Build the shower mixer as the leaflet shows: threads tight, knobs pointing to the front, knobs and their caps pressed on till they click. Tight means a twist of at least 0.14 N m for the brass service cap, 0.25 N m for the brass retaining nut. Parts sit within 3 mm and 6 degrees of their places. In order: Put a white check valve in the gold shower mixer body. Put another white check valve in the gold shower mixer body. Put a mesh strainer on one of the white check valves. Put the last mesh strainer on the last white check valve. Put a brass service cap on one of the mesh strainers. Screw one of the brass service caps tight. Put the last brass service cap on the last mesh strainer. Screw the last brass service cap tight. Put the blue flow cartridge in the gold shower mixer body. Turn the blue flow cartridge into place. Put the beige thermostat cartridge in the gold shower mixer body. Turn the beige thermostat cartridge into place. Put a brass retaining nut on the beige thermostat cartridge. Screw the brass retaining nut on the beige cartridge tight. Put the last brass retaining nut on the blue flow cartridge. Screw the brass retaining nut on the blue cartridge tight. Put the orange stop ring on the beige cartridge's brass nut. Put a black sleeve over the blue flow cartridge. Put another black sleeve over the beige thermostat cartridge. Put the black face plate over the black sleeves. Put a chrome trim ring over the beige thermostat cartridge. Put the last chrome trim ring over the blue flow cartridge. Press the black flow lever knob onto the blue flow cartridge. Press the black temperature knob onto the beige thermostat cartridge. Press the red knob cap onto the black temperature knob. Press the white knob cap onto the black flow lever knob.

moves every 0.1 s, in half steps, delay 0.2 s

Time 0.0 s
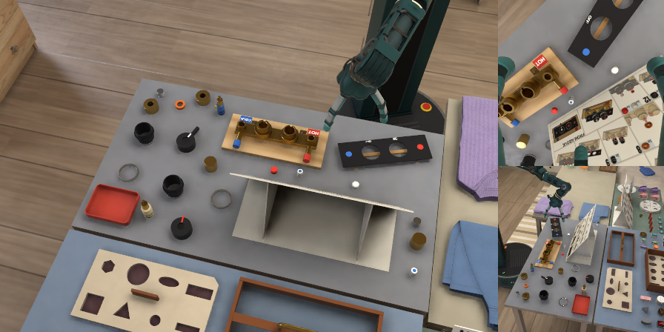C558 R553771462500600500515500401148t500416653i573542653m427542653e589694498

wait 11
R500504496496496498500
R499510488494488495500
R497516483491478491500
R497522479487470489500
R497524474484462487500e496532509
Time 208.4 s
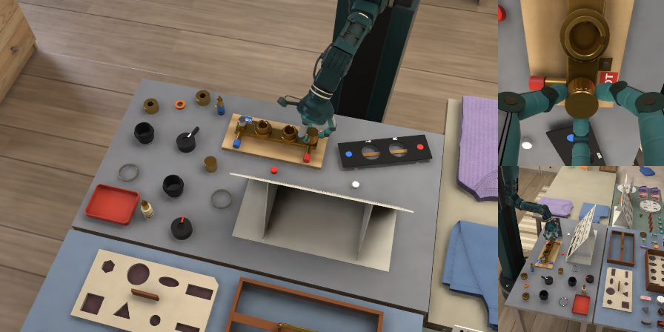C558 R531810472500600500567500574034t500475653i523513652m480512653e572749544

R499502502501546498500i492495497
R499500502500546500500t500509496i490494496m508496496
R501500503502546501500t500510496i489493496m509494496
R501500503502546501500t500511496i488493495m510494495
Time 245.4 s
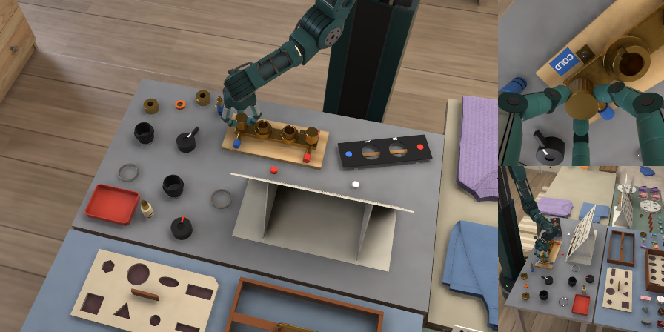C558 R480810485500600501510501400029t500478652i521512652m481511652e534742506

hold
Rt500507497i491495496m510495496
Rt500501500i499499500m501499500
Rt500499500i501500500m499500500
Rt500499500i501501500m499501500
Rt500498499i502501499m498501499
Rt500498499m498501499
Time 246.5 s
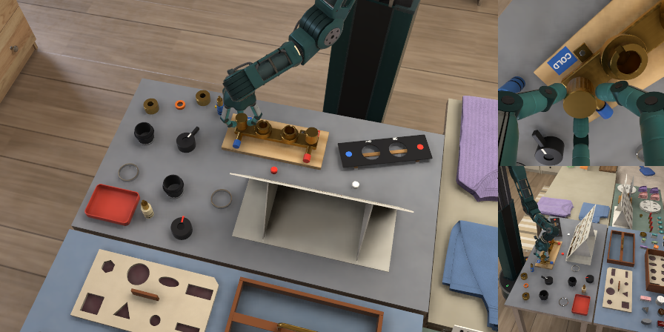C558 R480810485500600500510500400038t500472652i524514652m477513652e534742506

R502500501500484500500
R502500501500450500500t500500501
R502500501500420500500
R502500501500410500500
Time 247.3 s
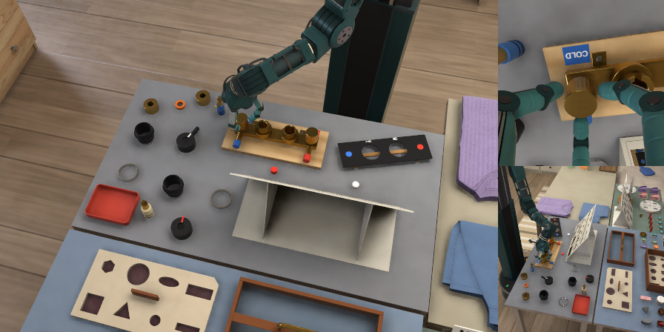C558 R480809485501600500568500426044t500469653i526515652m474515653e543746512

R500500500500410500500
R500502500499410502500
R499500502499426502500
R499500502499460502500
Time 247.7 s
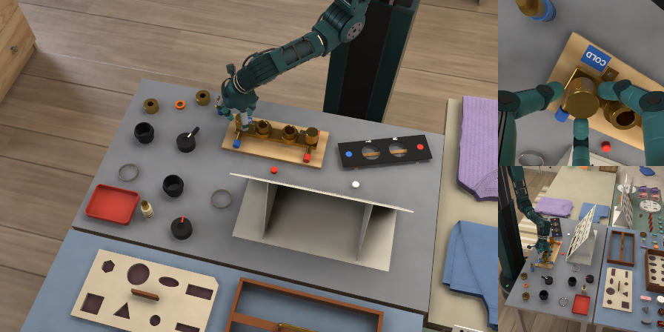C558 R480809485501600501598499483044t500469653i526515652m474515653e551749519

hold
hold
Rt500506500i496498500m505497500
hold
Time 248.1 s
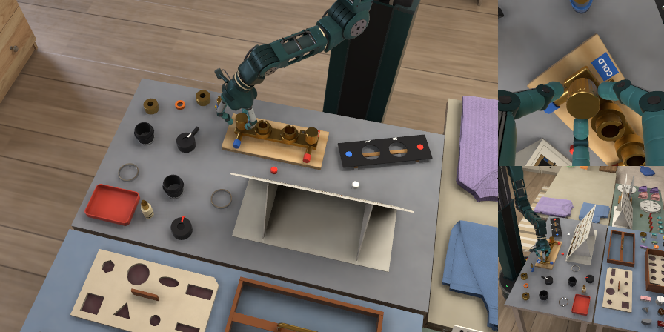C558 R480810485500600500599500517044t500469653i526515652m474515653e554750522

Rt500506500i496498500
Rt500506500i496497500m505497500
Rt500506500i500500499m505497500
Rt500503500m501500500
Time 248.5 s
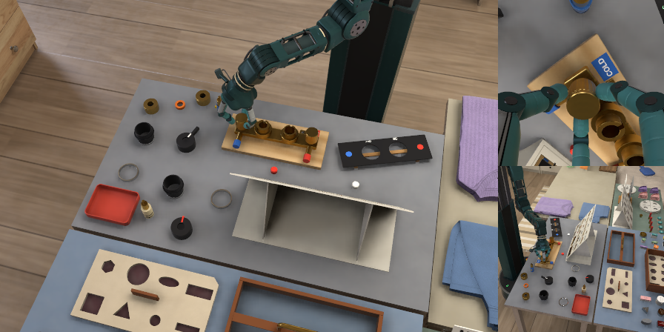C558 R480810485500600500599500517035t500475653i523514653m478513653e554750522

Rt500505497i493496497m507496496
Rt500509495i486492494m513493493
Ri486492495
Rt500509496
R500498500500508500500
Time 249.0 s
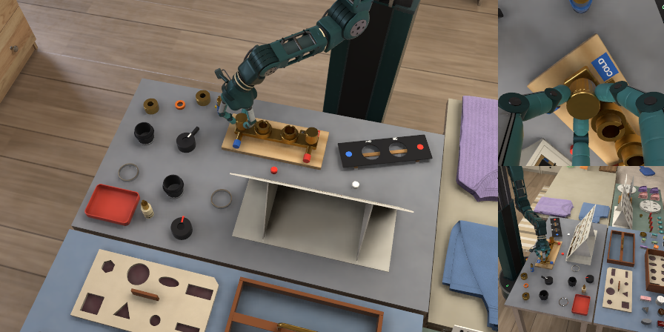C558 R480810485500600500599500516030t500478652i522513652m480511652e554750522

R500498500500528500500t500510496m513493494
R500500500500544500500i487493495
R501500498500550500500m514493494
R501498498500550500500i486492494
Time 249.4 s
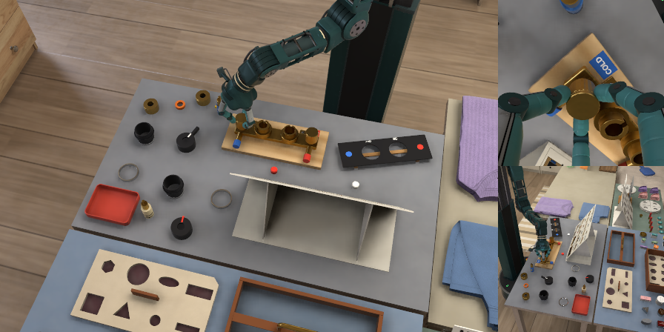C558 R480810485500600500600500504030t500478652i522513652m480511652e553750521

R503500499500550500500t500511495i485492494m515492493
R503500499500550500500t500513495i484491493m516491492
R503500499500550500500t500513494i483491492m517491491
R503500499500550500500
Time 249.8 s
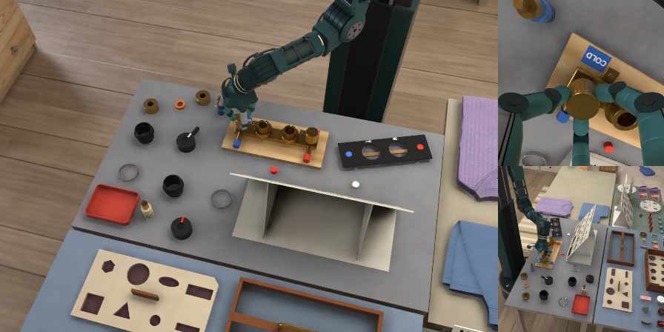C558 R480810485500600500595500468030t500478652i522512652m480511652e550749519

R503500499501550498500
R501500498501552498500
R501500498500552500500
R502500496500550500500
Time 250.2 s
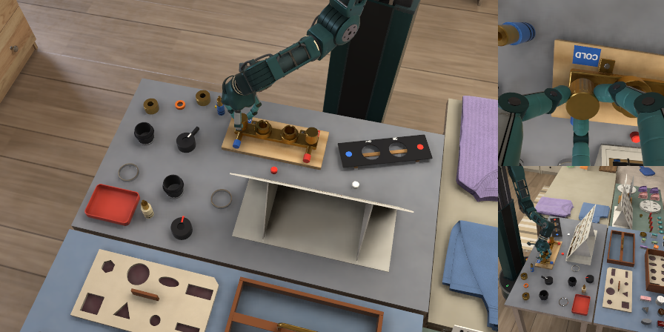C558 R480810485500600500577500437029t500478652i521512652m481511652e546748515

R502498496500550500500
R502498496498550499500
R502498496498550499500
R502498496501550498500
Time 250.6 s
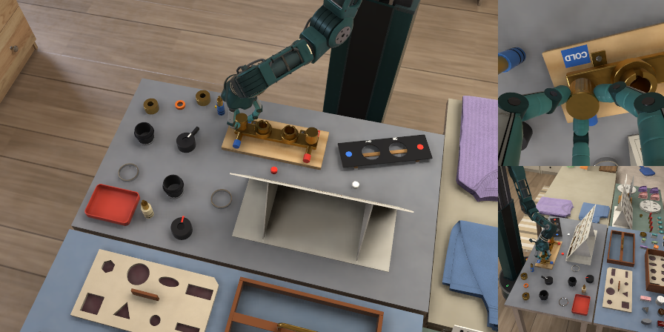C558 R480810485499600501549501413029t500478652i521512652m481511652e541745510

R502498496501550498500
R502498496498542499500
R502498496498522499500
hold
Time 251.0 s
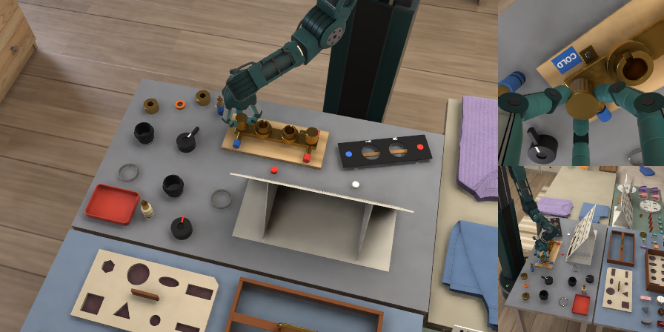C558 R480810486500600501516501401029t500478652i521512652m481511652e536743507

hold
Rt500507497i491495496m509495496
Rt500501500i499499500m501499500
Rt500499500i501500500m499500500
Rt500499500i501501500m499501500
Rt500498499i502501499m498501499
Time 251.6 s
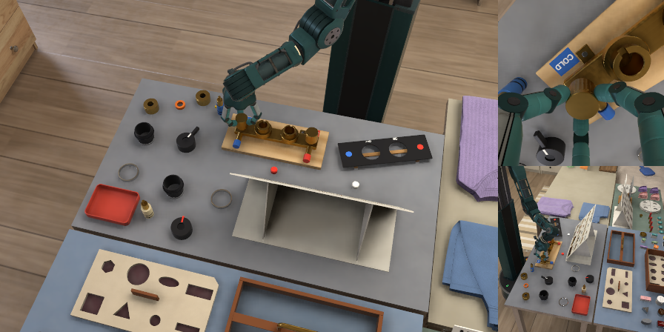C558 R480810486500600501510501400032t500477653i522513652m480512653e534742506

Ri502501500
Rt500495499i504502500m495503500
Rt500494500i502501501
hold
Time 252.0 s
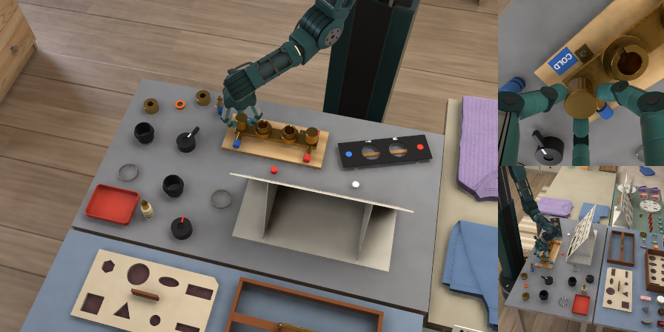C558 R480810485500600500510500401036t500474652i524514652m478513652e534742506

Rt500499500i501500500
R500502500500494500500
R500504500500480500500t500501500
R501504498500454500500
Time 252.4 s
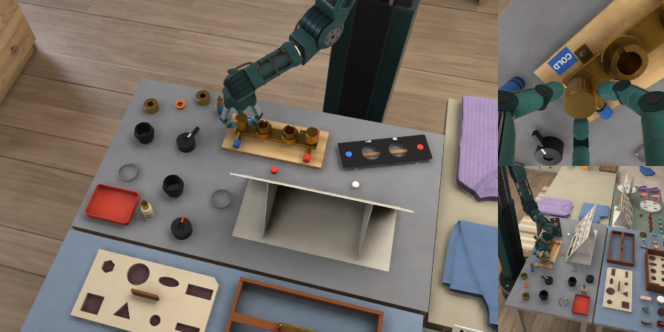C558 R480810485500600500511500401044t500469652i526515652m474515652e534742506

R501502498500424500500
R502500501500404500500
R502500501499398502500
R502500501499396502500
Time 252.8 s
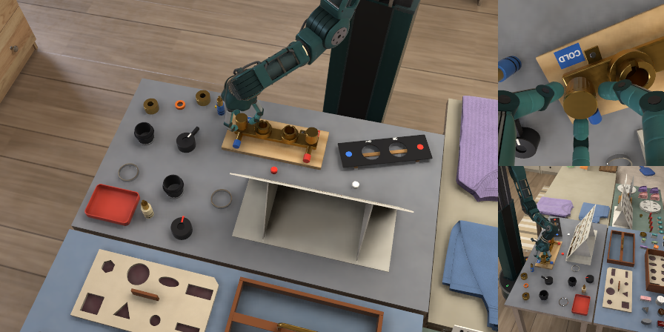C558 R480810485501600500549500413044t500470652i526515652m474515652e538744508

R502500501499396502500
R499500502500396500500
R499500502500396500500
R499498502499414502500
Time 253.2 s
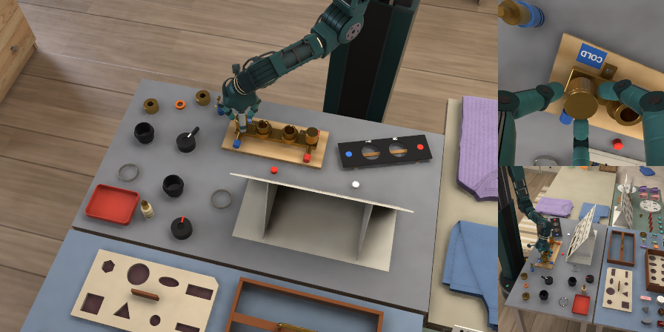C558 R480810485500600500595500469044t500470652i526515652m474515652e549748517

R500500500499454502500
R500500500
hold
Rt500504500i496498500m504497500
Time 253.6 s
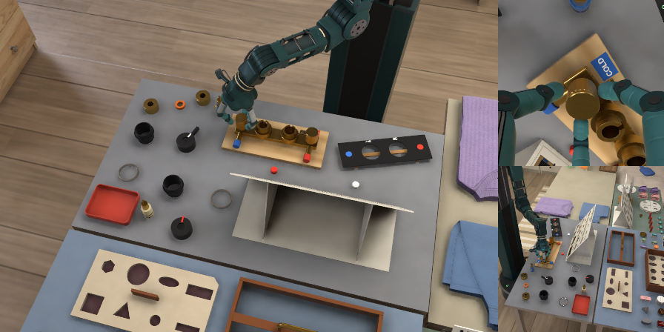C558 R480810485500600501599500517044t500470652i526515652m474515652e554750522

hold
Rt500504500
Rt500504500i499499500m504497500
Rt500504500i501500500m504497500
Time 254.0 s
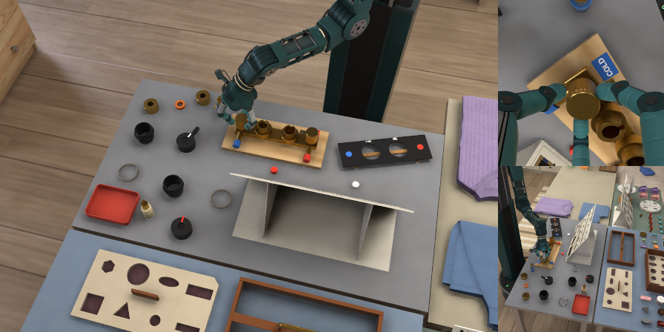C558 R480810485500600500599500517037t500473652i524514652m477513653e554750522

Rt500504500m504497500
Rt500501499i498499499m502499499
Rt500505498i492495497m507496496
Rt500509496i487492495m512493494
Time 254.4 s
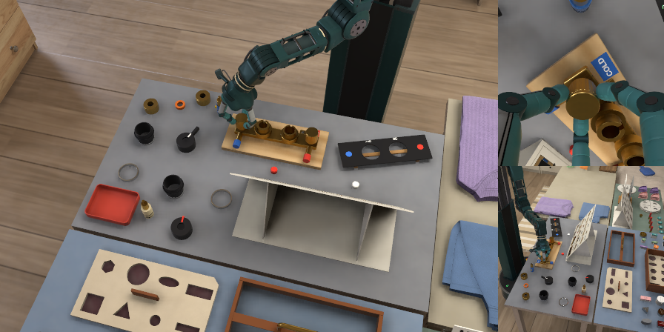C558 R480810485500600500599500517033t500476653i524514652m480512653e554750522

hold
R500500500500508500500i490494496
R500500500500528500500
R500500500500544500500
R500500500500550500500
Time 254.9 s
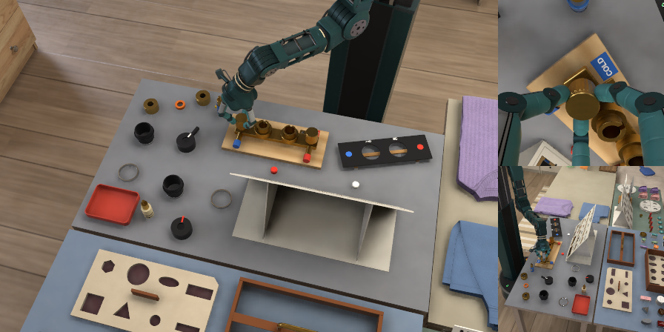C558 R480810485500600500599500512030t500477652i522513652m481511652e554750522

R501500498500550500500
R501498498500550500500
R501498498500550500500i489494496m511493495
R501500498500550500500t500510496i488493495m512492494
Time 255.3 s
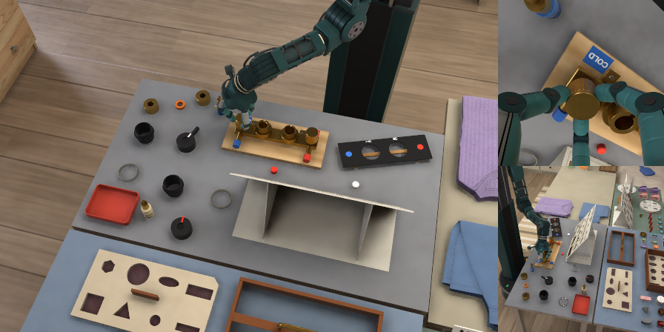C558 R480810485500600500597500477030t500477652i522513652m481511652e551749519

R501500498500550500500t500511496i486492494m514491493
R503500499500552500500t500512495i485491493m515490492
R503500499500552500500m514490492
R503498499500550500500m514490492
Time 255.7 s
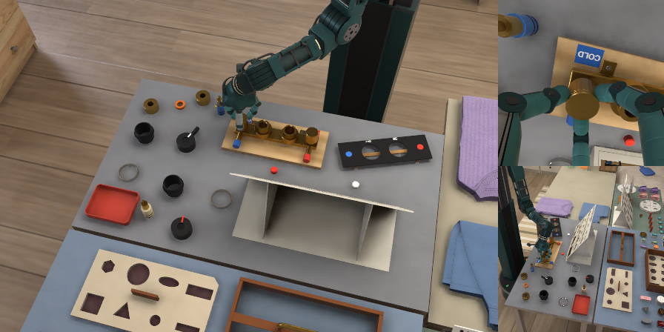C558 R480810485500600500583500444030t500477652i522513652m481511652e547748516

R501498498501550498500m514490492
R501500498501550498500i486491493m514490492
R503500499500550500500m514490493
R503498499498550499500m514490493
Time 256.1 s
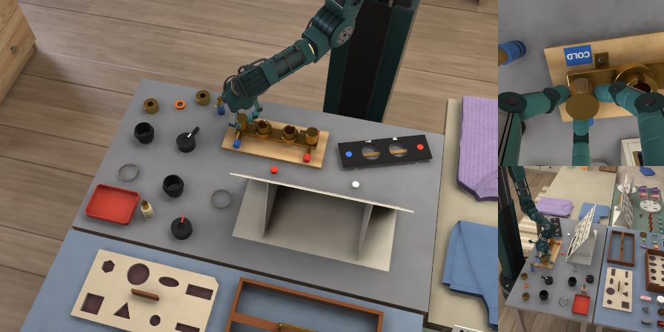C558 R480810485500600501557501418030t500477652i522512652m481511652e543746511

R501498498498550499500m514490493
R502500496499550497500m514489492
R502498496501542498500m514489492
R502498496500522500500i486491494m514489492
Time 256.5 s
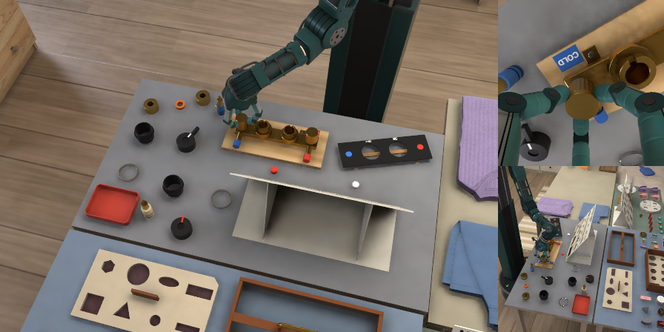C558 R480810485499600500525501403030t500477652i521512652m481511652e537744508

R502500496498506499500i486491494m514489492
R502498496498500499500i486491494m514489492
Ri486491493m514489492
R502500496t500507497i492495497m508494496
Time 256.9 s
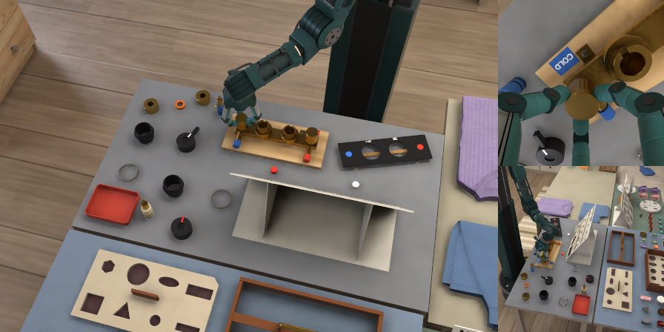C558 R480810485499600501510501400030t500477652i521512652m481511652e534742506

Rt500501500i499499500m501499500
Rt500499500i501500500m499500500
Rt500499500i501501500m499501500
Rt500498499i502501499m498501499
Rt500498500i502501500
Rt500497500i503502500m497502500
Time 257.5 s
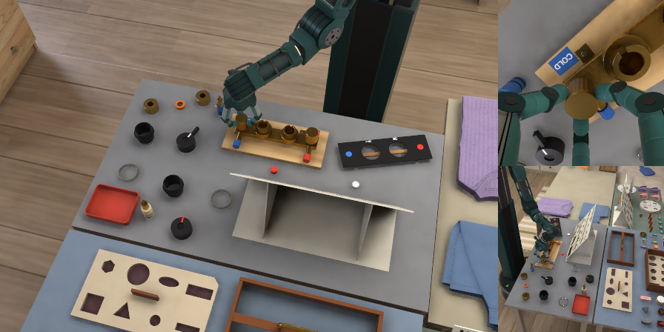C558 R480810485499600501510501400034t500475652i523513652m480512653e534742506

Rt500497499i501501500
Rt500498499
Rt500499500m497502500
R500500500500484500500i501501500
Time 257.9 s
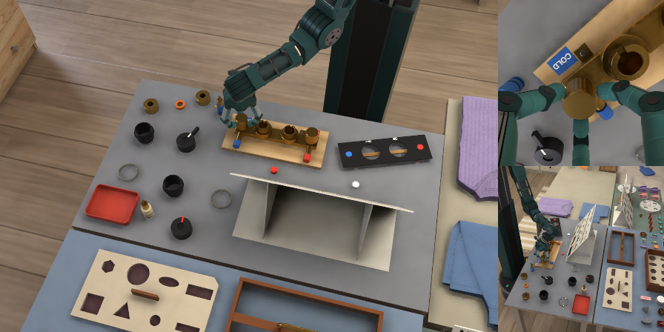C558 R480810485500600500510500401039t500471652i525514652m477513652e534742506

R500500500500450500500
R500500500500422500500
R502498501500410500500t500499500
R502498501500408500500
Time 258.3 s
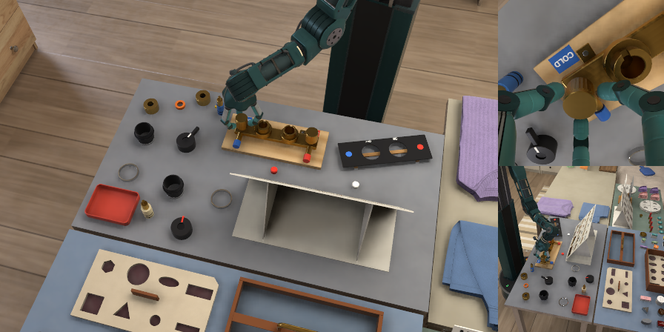C558 R480810485500600500525500403043t500470652i526515652m475515652e536743507

R502500501500408500500
R499502502500410500500
R500500500499410502500
R500500500499408502500
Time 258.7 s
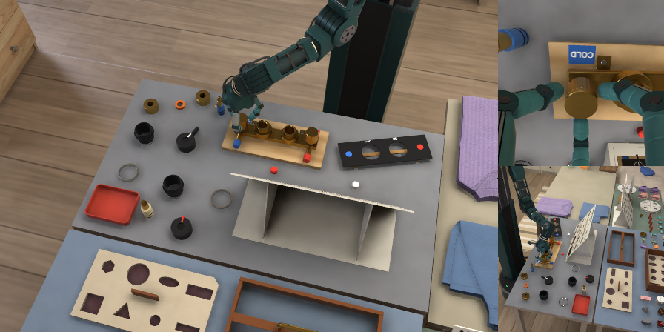C558 R480810485501600500579500438044t500470652i526515652m474515652e545747514

R502500501499408502500
R499500502499426502500
R499500502499460502500
R500500500
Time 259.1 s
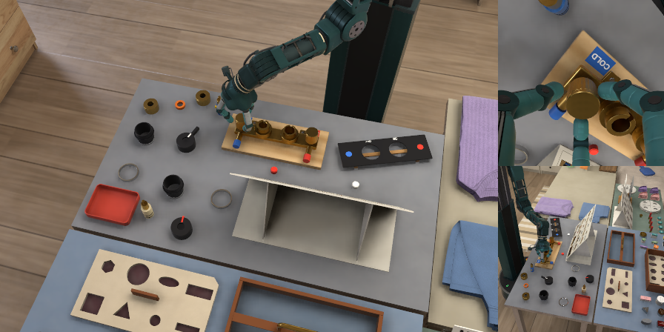C558 R480810485500600500600500500044t500470652i526515652m474515652e553750521

hold
Rt500504500i497498500m503498500
hold
Rt500504500m503498500
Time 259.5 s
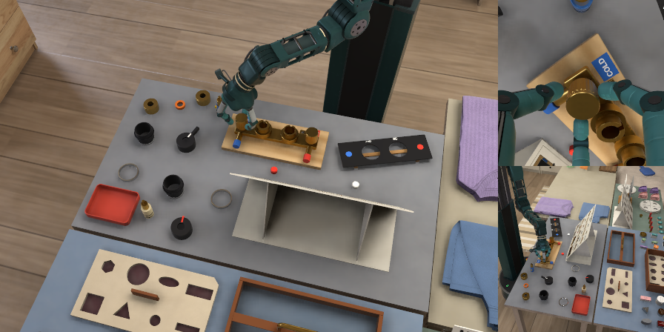C558 R480810485499600500598501517044t500470652i526515652m474515652e554750522

Rt500504500i497498500m503498500
Rt500504500i496498500m503498500
Rt500504500i501500500m503498500
Rt500499500m503498500
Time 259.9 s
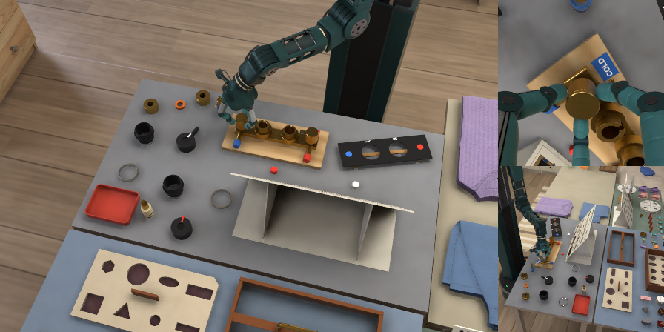C558 R480810485499600500599501517036t500474652i524514652m477513652e554750522

Rt500501500i499500500m499500500
Rt500505498i492495497m505497497
Rt500510496i487493495m510494495
R500500500500510500500t500508497i489494496m509495496
R500500500500528500500t500509497i488493496m510494496
R500500500500544500500i488493495
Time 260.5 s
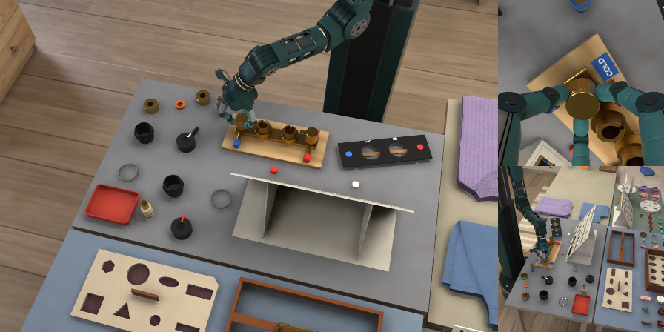C558 R480810485499600500599501517031t500477652i522513652m480511651e554750522

R501500498500550500500
R501500498500550500500t500509496m511494495
R501500498500550500500t500511496i486492494m512493495
R500500500500550500500t500512495i485491493m513492494
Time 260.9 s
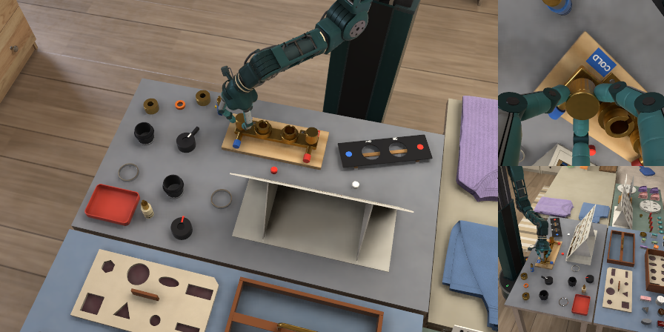C558 R480810485499600500600501490031t500477652i522513652m481511651e552749520

R503500499501550498500t500512495i484491492m514492493
R503500499501550498500
R503500499500552500500
R503498499500552500500
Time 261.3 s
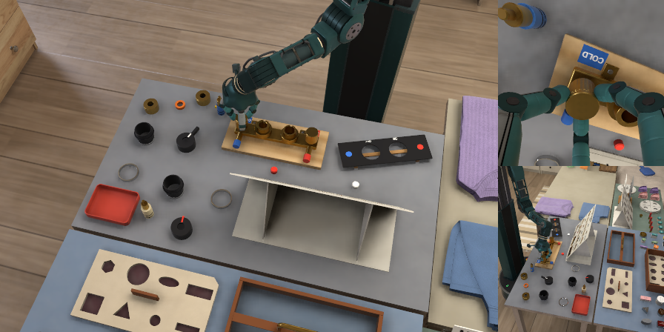C558 R480810485499600500590501456030t500477652i522512652m481511652e549748517

R503500499500550500500
R501500498501550498500
R501498498499550497500
R503498499498550499500
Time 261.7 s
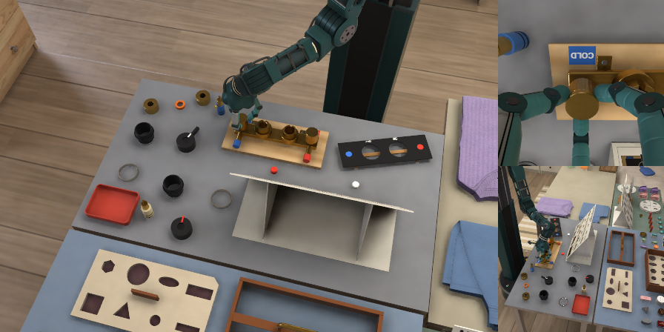C558 R480810485499600500568501426030t500477652i521512652m481511651e544747513

R502500496500550500500
R502500496501550498500
R502498496499550497500
R502500496498542499500
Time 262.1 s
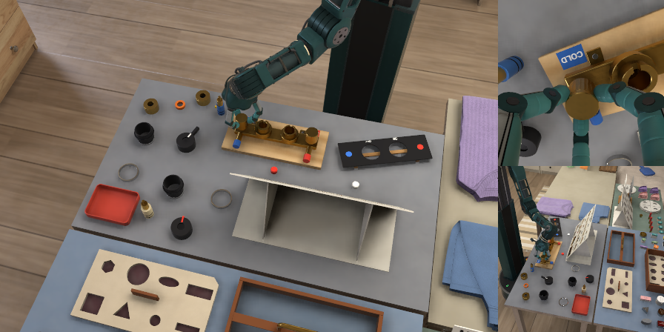C558 R480810485499600500537501407030t500477652i521512652m481511651e539744509

R502500496
R502498496498506499500
hold
Rt500513494i485491493m513491493
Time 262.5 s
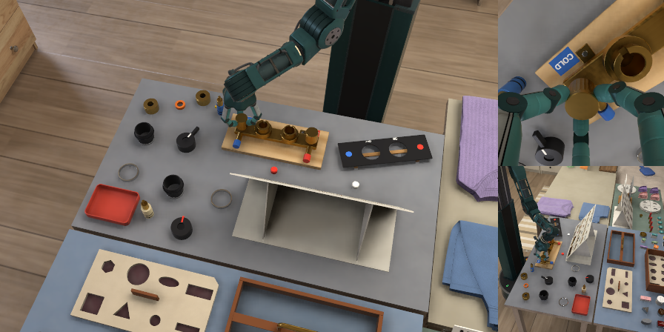C558 R480810485499600501510501401030t500477652i521512652m481511651e534742506

Rt500507497i492495496m508495496
Rt500501500i499499500m501499500
Rt500499500i501500500m499500500
Rt500499500i501501500m499501500
Rt500498500i502501500m498501500
Rt500498500i502501500m498501500
